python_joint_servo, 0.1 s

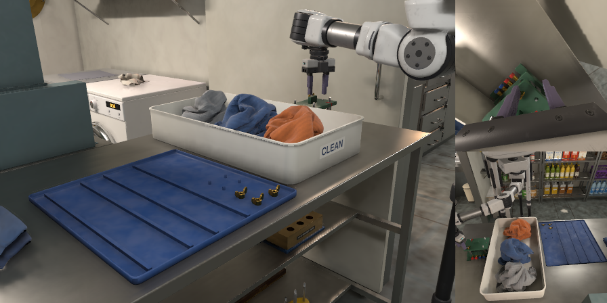R joints 29 97 98 61 80 86 -38, 579 -560 120, 1 0 -100, -78 -62 0, 47. Torso joints 661. Base. Camera 288 905 403, 39 -86 -33, -91 -40 -3
arm.servo_j([0.498, 1.698, 1.718, 1.073, 1.394, 1.504, -0.659])
arm.gripper.move(0.047)
torso.move(0.661)
base.move(0.000, 0.000, 0.000)

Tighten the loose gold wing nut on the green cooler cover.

arm.servo_j([0.465, 1.708, 1.713, 1.179, 1.393, 1.491, -0.728])
arm.gripper.move(0.046)
